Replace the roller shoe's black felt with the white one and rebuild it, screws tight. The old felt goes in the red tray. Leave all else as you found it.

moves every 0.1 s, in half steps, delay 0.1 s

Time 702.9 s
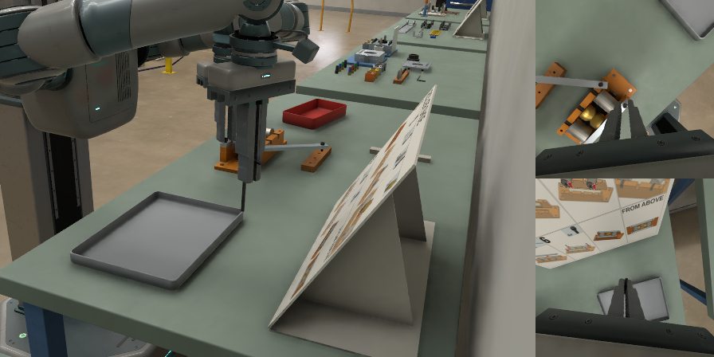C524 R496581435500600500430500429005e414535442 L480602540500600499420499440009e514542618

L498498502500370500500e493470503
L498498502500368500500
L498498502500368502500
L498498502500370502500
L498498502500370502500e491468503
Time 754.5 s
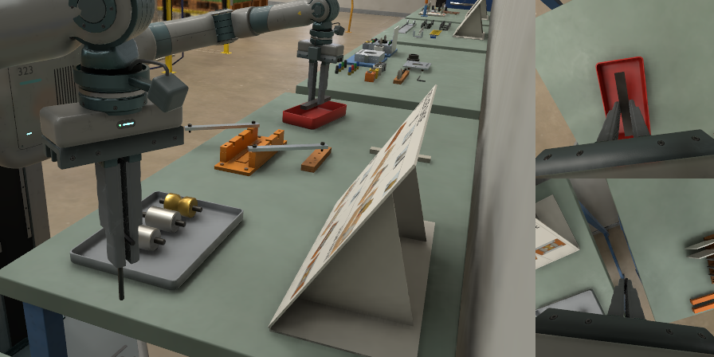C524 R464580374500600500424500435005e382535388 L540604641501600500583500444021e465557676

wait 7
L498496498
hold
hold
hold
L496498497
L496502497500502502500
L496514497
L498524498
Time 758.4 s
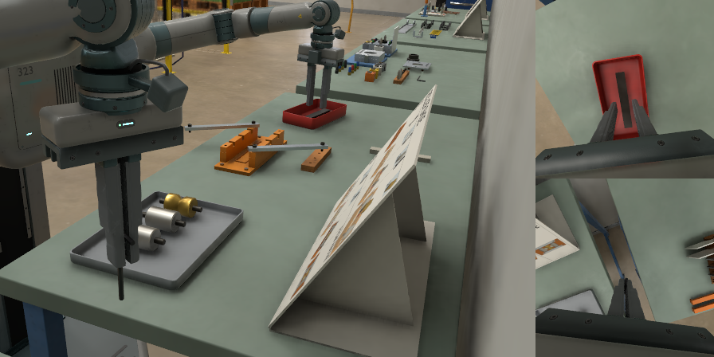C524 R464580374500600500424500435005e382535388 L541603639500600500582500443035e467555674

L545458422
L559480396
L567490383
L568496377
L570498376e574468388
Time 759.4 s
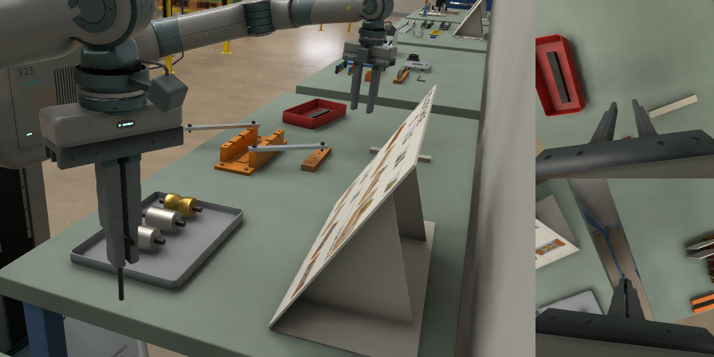C524 R464581374500600500424500435005e382535388 L570596592498600500582501443035e497542629

L534498441
L517498470
hold
hold
hold
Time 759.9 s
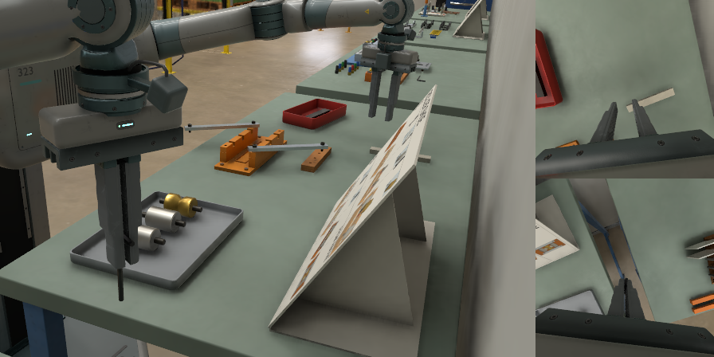C524 R464580374500600500424500435005e382535388 L576596581499600500582501443035e501542619

hold
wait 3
L496498501
hold
hold
L498498502
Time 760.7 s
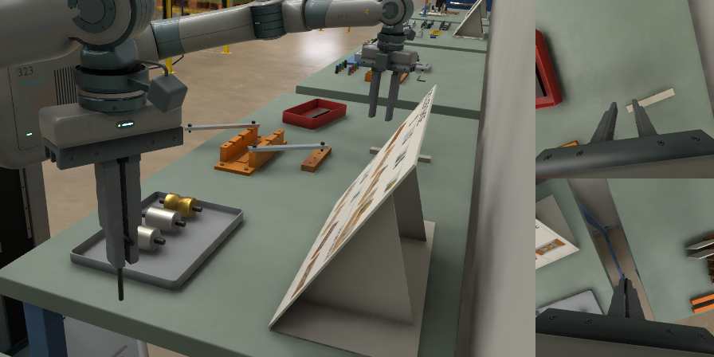C524 R464580374500600500424500435005e382535388 L576596581500600500582500443035e500542619

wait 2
B502504495
B506513482
B511524468
B513527463
B510521472
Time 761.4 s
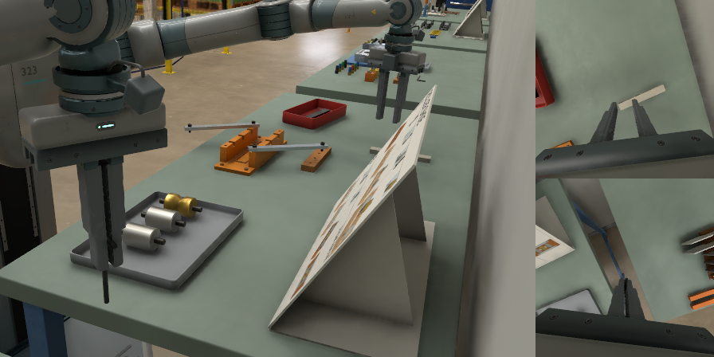C524 R458581372500600500419500441005e377535392 L584596571500600500578500438035e513542613

hold
hold
hold
hold
hold
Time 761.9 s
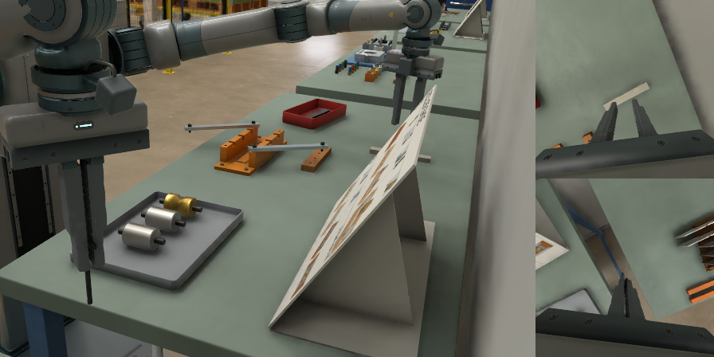C524 R454580371500600500417500444005e375535393 L587596566500600500576500435035e516542611

hold
hold
hold
hold
hold
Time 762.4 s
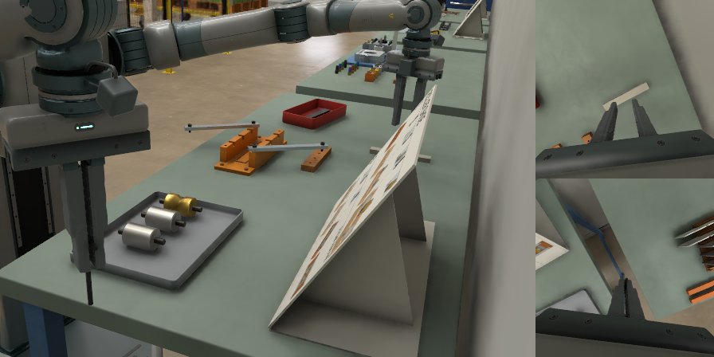C524 R455580371500600500418500443005e376535393 L588597566500600500576500435035e516542611

hold
L498500502500486500504
L498500502500470500500
L498500500500442500500
L498500500500420500500
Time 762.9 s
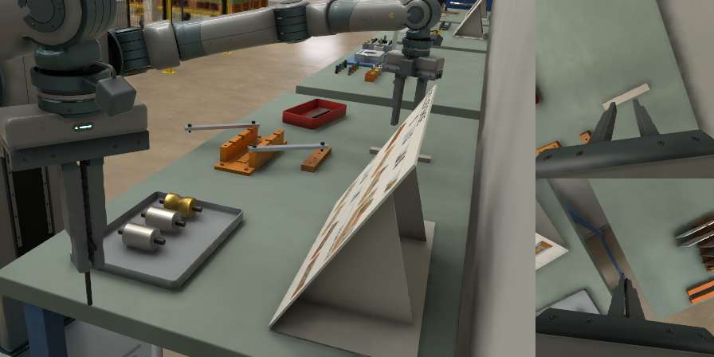C524 R455581371500600500418500443005e376535393 L588597566499600500583500444039e516542611

L498502498500402500500
L498502500500392498500
L498504500500388498500
L498502500500386500500
L500502500500386500500
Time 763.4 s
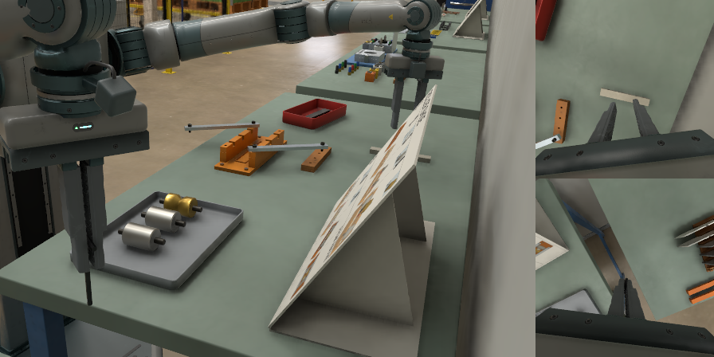C524 R455581371500600500418500443005e376535393 L588598566500600500598500520039e516542611

L500504500500386500500
L498508500500392498500e504498490
L498514500500402500500e499502494
L498526500500424500500e501508494
L498540500500448500500
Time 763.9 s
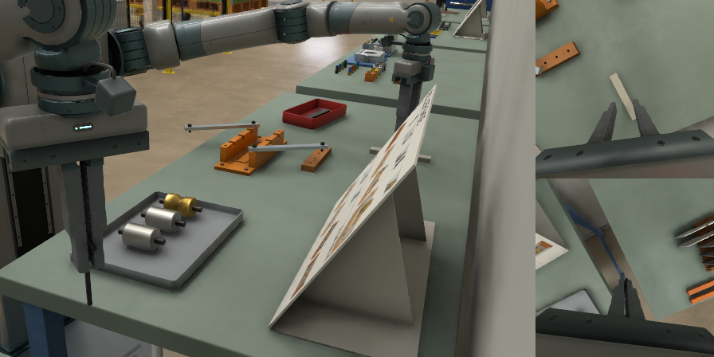C524 R455581371500600500418500443005e376535393 L588600566500600500551500586039e517542611

L498542500500472500500
L498536502
L498520502
hold
hold
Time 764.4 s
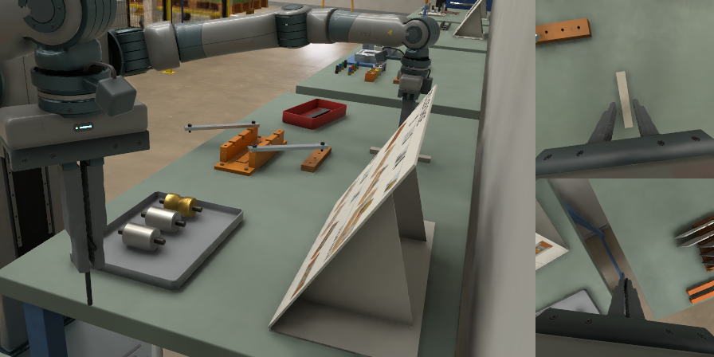C524 R455580371500600500418500443005e376535393 L588608566500600500535500594039e517545612

hold
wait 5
L496506501
L496516501500500498500
L495528503
L497534504
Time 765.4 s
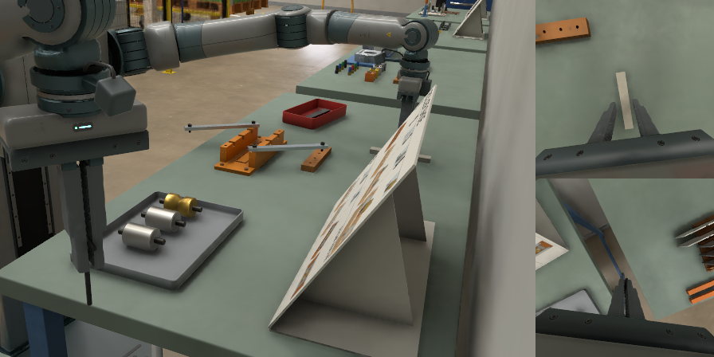C524 R455581371500600500418500443005e376535393 L588610566500600500535500594039e517547614

L498528502
L498518500
L498508500
hold
hold
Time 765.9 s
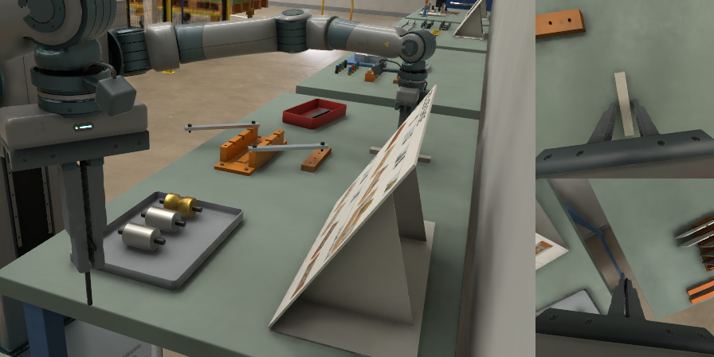C524 R455581371500600500418500443005e376535393 L588615566500600500535500594039e517549614

L498498502500498500478
hold
hold
hold
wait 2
L498492502
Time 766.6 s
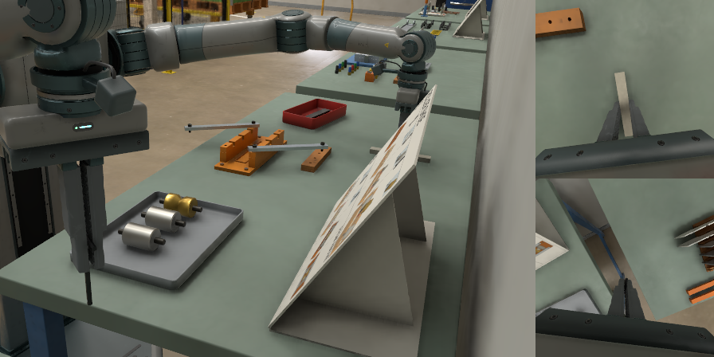C524 R455580371500600500418500443005e376535393 L588615566500600500534500594020e517549614

L498482502
L496460499
L494440499500502500500
L488422498500506500500
L474416500500512500500
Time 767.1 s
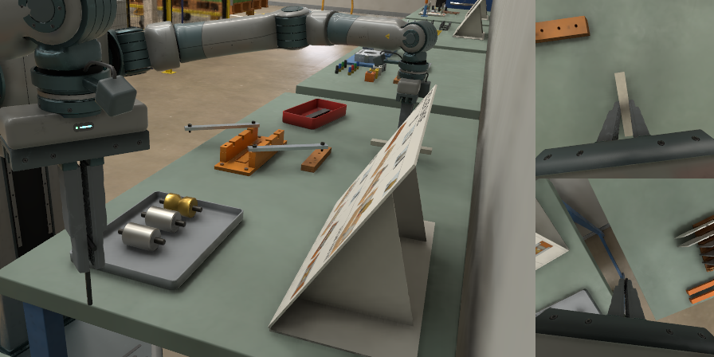C524 R455581371500600500418500443005e376535393 L588606566500600500535500594020e517545614

L444428495500526500500
L412448494500542500500
L384470492500556500500
L366484489500564502500e476494575
L356492487499570504500
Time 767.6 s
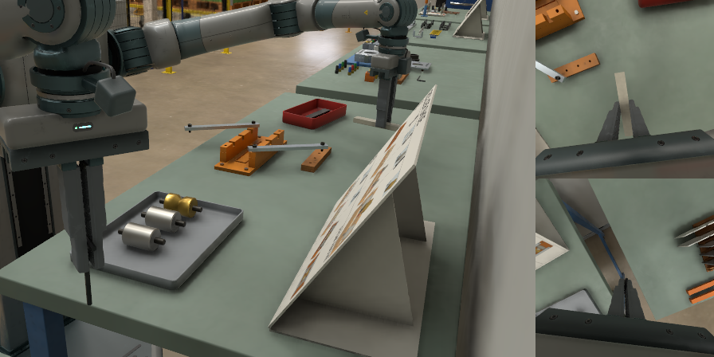C524 R455580371500600500418500443005e376535393 L572596564502600500560499580020e513540624

L352494487501570504500
L352494487501572504500
L352496489501572504500
L352496487499572504500
L352494487499570504500e488496522
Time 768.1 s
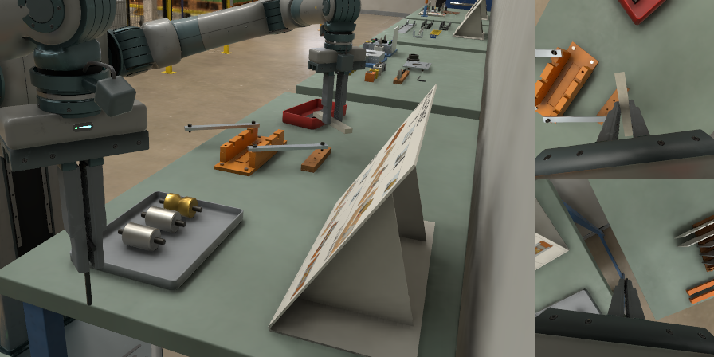C524 R455581371500600500418500443005e376535393 L539595561502600500593498537020e508541638

L352494487499570504500e492492513
L352494487501570504500e495486503
L358500488501568504500
L370506487501564504500
L398526492499550504500
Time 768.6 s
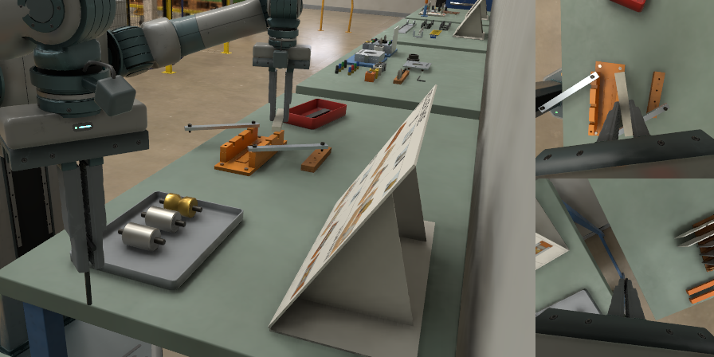C524 R455581371500600500418500443005e376535393 L505594557502600500598498479020e506538641

L428548495499534504500
L460568498499518504500
L482576499500508502500
L494564501
L496544499e504516501
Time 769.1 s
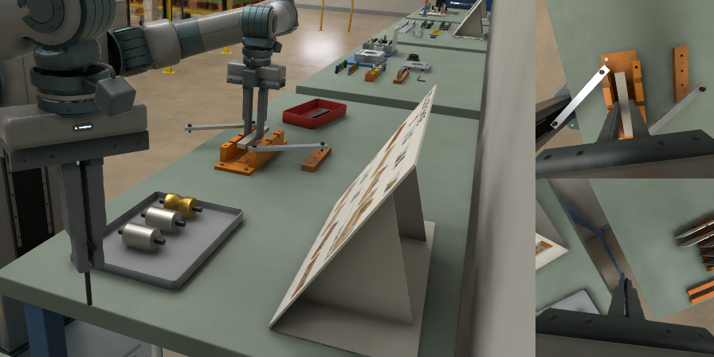C524 R455581371500600500418500443005e376535393 L496608556500600500593500464020e508544640

L498522502
hold
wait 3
L498498500
hold
hold
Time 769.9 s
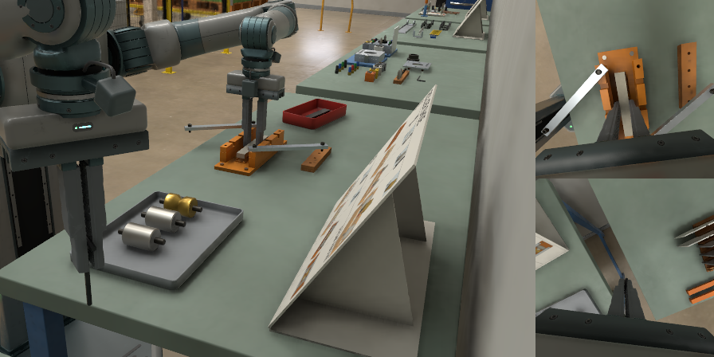C524 R455581371500600500418500443005e376535393 L495611556500600500593500464020e508545640

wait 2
L500500500
L500498498
hold
L498502500
L498510502
L498514502
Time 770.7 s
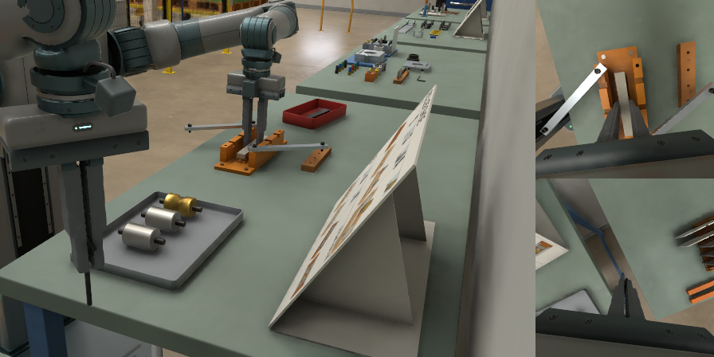C524 R455581371500600500418500443005e376535393 L496611555500600500593500464020e508545639

L500512502
hold
hold
hold
L498500500500500500510
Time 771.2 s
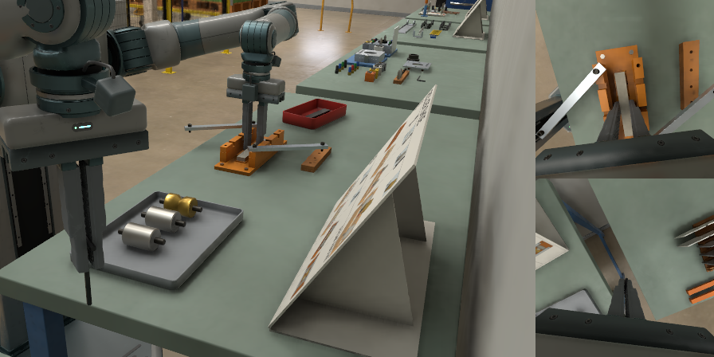C524 R455580371500600500418500443005e376535393 L496613555500600500593500464020e508546640

L498500500500500500509
hold
hold
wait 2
L500490502
L500478502
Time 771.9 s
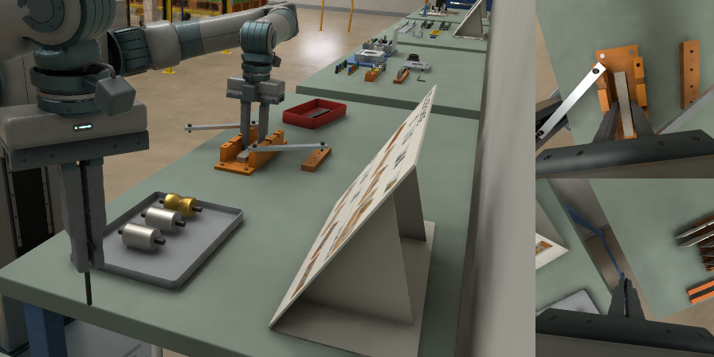C524 R455581371500600500418500443005e376535393 L496613555500600500593500464029e508546639

L498456502
L496438499500502500500
L494428489500506500500
L488428474500514500500
L477444444500530500500e517454432
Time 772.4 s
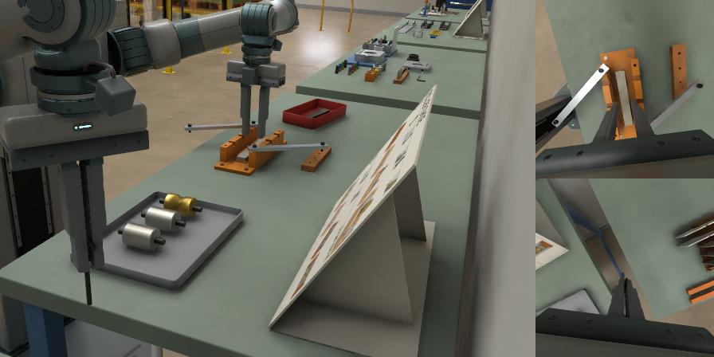C524 R455580371500600500418500443005e376535393 L495600553500600500592500460029e508540637

L465464413500546500500e527456397
L453484385500560500500e532464363
L448496370500568500516e531476345
L443504363500574500500e524484336
L443506363500574500500
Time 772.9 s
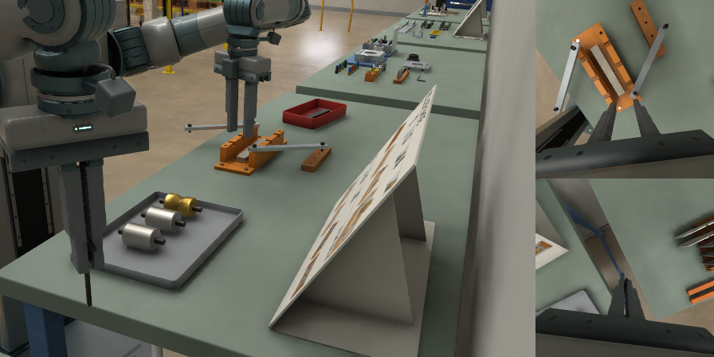C524 R455581371500600500418500443005e376535393 L486596528500600501565501424045e514532608

L443506361498574500500
L443504361498574502500
L443504361498574502500e484510344
L445506364498574500500e475510350
L445506364496574499500e466514355
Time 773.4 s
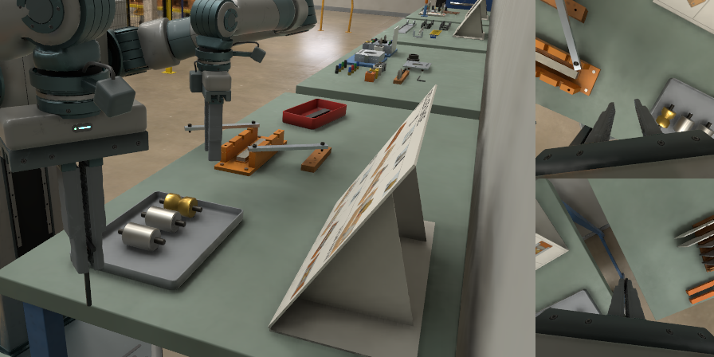C524 R455581371500600500418500443005e376535393 L474598497500600501512501401045e513532571

L446508368496572499500e461522362
L454514383498562500500e462526383
L464524407498550500500e466530406
L479530442498532500500
L490528472498516500500
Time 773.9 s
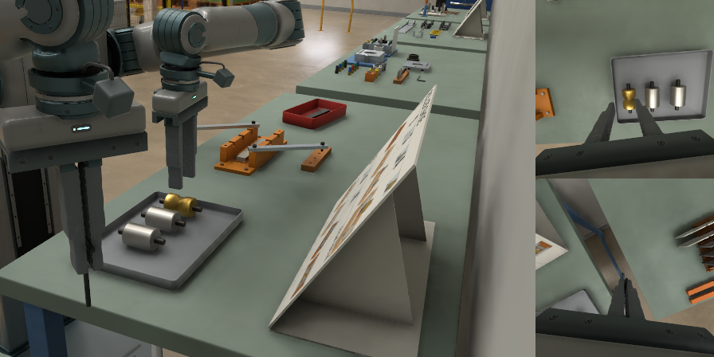C524 R455581371500600500418500443005e376535393 L464602472500600501467501406045e505537546

L497518493
L500506500
L500500502498500500500
hold
hold
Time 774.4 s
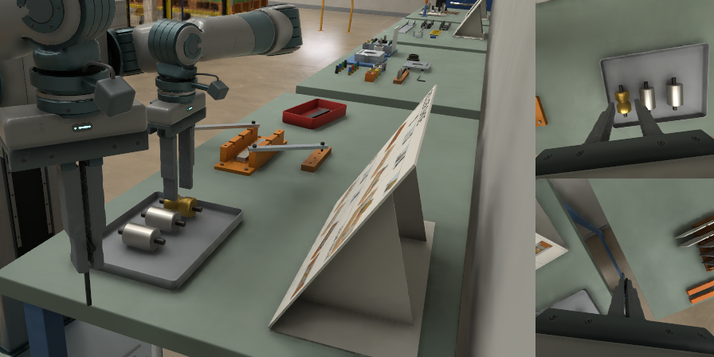C524 R455581371500600500418500443005e376535393 L464604471500600500465500406045e505539544

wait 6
L501498504
hold
hold
hold
L501504504
L503512505
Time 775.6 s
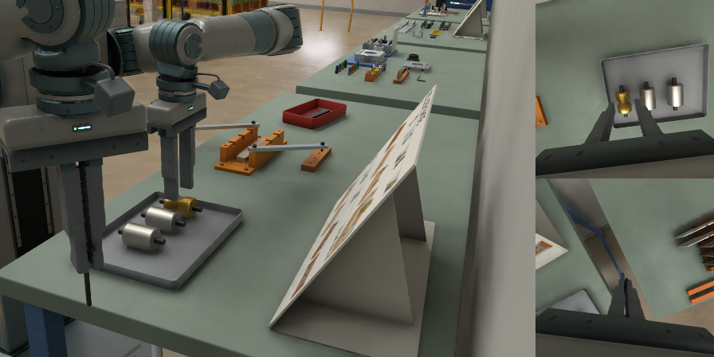C524 R455581371500600500418500443005e376535393 L464604471500600500465500406045e505539545

L503526507
L503534507
L501538506498500500500
L501532504
L499524504
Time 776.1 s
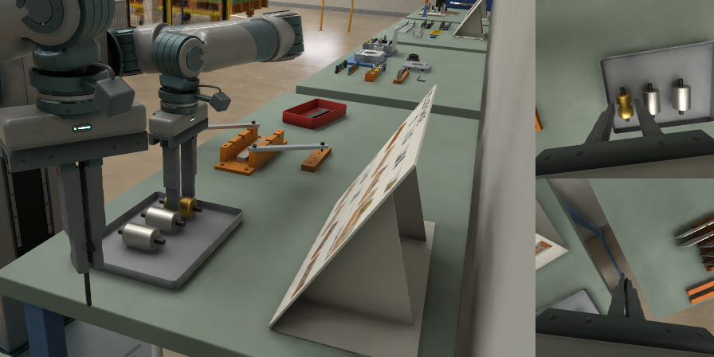C524 R455581371500600500418500443005e376535393 L465610471500600500465500406045e506543545

L500514502
L500506502
hold
hold
L500498502500500500460
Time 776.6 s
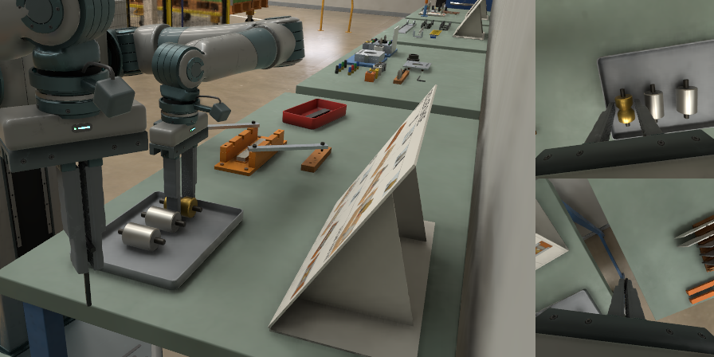C524 R455581371500600500418500443005e376535393 L465614471500600500465500406045e507545545

L500498502500500500460
L500498502500500500463
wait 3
L500492502
L500482502
L499458504
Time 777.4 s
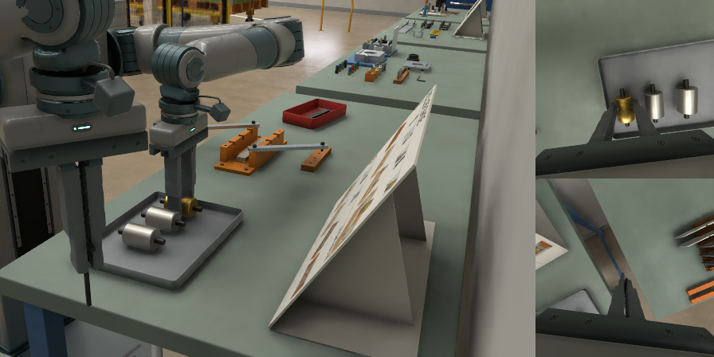C524 R455581371500600500418500443005e376535393 L465614471500600500465500406037e507545545

L501436508
L506420523
L515422545
L530440580e526468577
L541464610e538484605
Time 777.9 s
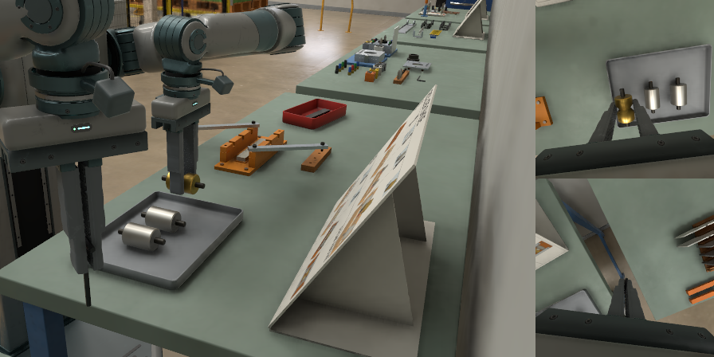C524 R455581371500600500418500443005e376535393 L466600476500600499465500406037e508537553

L548480631e543496626
L551486640e539506636
L550488642e532510641
L550490642502502500500e525514648
L552490642e515514650
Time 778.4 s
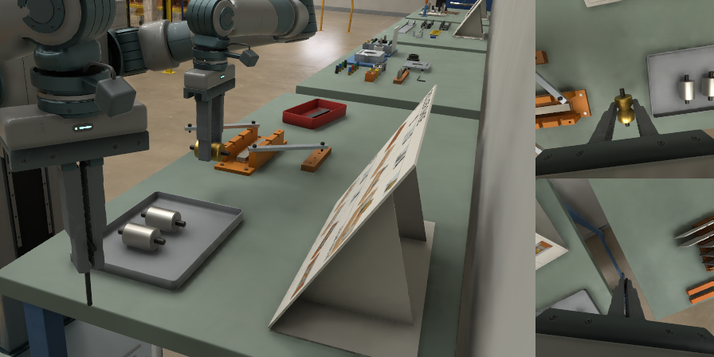C524 R455581371500600500418500443005e376535393 L477596505500600499465499406037e516537585

L552490642e506518655
L552490642e495520657
L552490642e485526656
L551494640e476530652
L546500631502502500500e469534641
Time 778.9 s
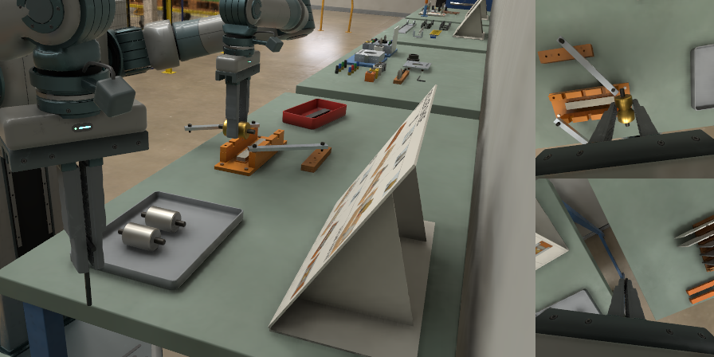C524 R455581371500600500418500443005e376535393 L489595537500600499464499407037e514542621

L538516605e470534613
L527530575
L513536543
L505532519502500500500
L501518504
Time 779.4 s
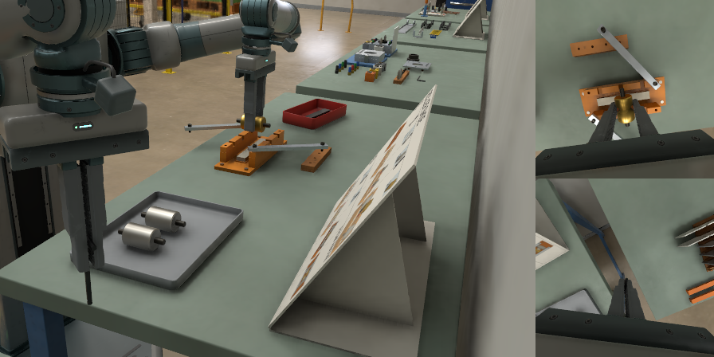C524 R455580371500600500418500443005e376535393 L496600556500600499463500407037e509549639

hold
L498498500
hold
hold
hold
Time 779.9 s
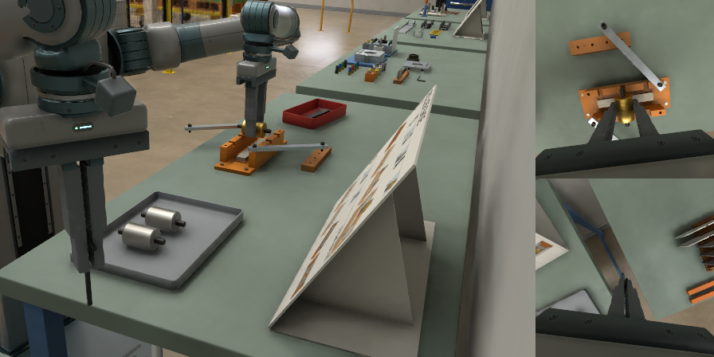C524 R455581371500600500418500443005e376535393 L496603556500600500463500407037e509549639

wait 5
L496496499
hold
hold
hold
L498496500
L498498500
L498504498
L498512498
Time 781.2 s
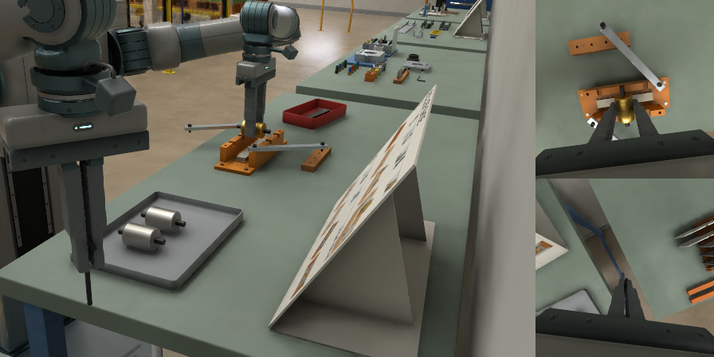C524 R455581371500600500418500443005e376535393 L496603556500600500463500407037e510550638

L498518500
L498520502
L500520502
L500516502
L498510500
